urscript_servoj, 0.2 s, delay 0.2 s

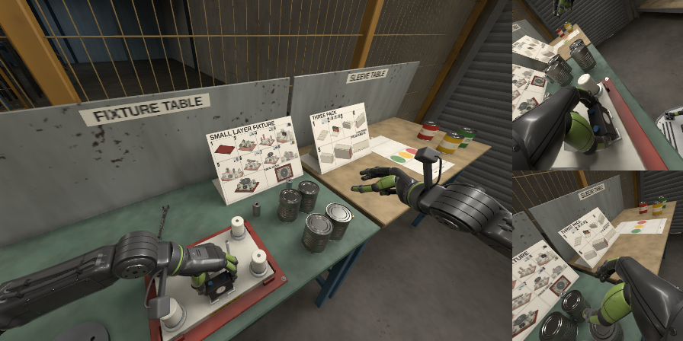R joints 26 77 -24 125 40 -50 115, 519 -304 240, 56 60 -57, 74 -68 1, 60, tips 15 9 124, 24 85 125, 6 84 125, -10 40 66, -21 39 60. L joints 40 58 -58 136 65 -57 11, 314 94 77, -8 -12 -99, -51 86 -7, 54, tips 15 -13 125, 23 -81 125, 6 -82 125, -10 -43 56, -22 -42 51. Torso joints 440. Base. Camera 109 -1 584, 80 0 -60, 0 -100 0
servoj([0.4601, 1.3464, -0.4136, 2.1812, 0.6986, -0.8675, 2.0072]) # right
rq_move(95) # right
set_thumb([0.015, 0.009, 0.124]) # right
set_index([0.024, 0.085, 0.125]) # right
set_middle([0.006, 0.084, 0.125]) # right
set_ring([-0.010, 0.040, 0.066]) # right
set_little([-0.021, 0.039, 0.060]) # right
servoj([0.7010, 1.0175, -1.0041, 2.3752, 1.1271, -0.9952, 0.1975]) # left
rq_move(113) # left
set_thumb([0.015, -0.013, 0.125]) # left
set_index([0.023, -0.081, 0.125]) # left
set_middle([0.006, -0.082, 0.125]) # left
set_ring([-0.010, -0.043, 0.056]) # left
set_little([-0.022, -0.042, 0.051]) # left
set_torso([0.440])
set_base([0.000, 0.000, 0.0000])

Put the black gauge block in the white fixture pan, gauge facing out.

servoj([0.4607, 1.3456, -0.4140, 2.1810, 0.6984, -0.8682, 2.0073]) # right
rq_move(94) # right
set_middle([0.006, 0.085, 0.125]) # right
servoj([0.6809, 1.0221, -1.0103, 2.3669, 1.1174, -0.9737, 0.1878]) # left
rq_move(152) # left
set_thumb([0.018, -0.056, 0.112]) # left
set_index([0.022, -0.059, 0.121]) # left
set_middle([0.006, -0.059, 0.119]) # left
set_base([0.000, 0.000, 0.0002])
